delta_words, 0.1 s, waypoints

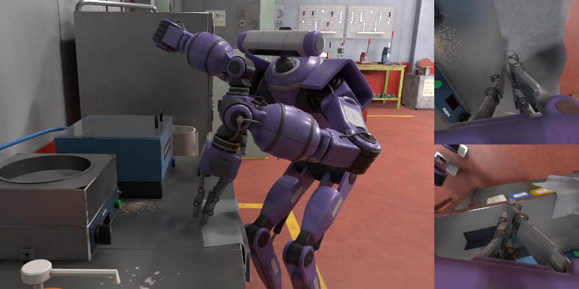R 59 329 1201, -6 98 -17, -33 -18 -93, 0. L -32 401 906, -31 95 0, 95 31 0, 11. Camera 425, 0 25 97, 100 -1 0

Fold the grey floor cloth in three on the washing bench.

R right 0 tipaway 0 L left 20 down 3 near 3 tipleft 2 open 1
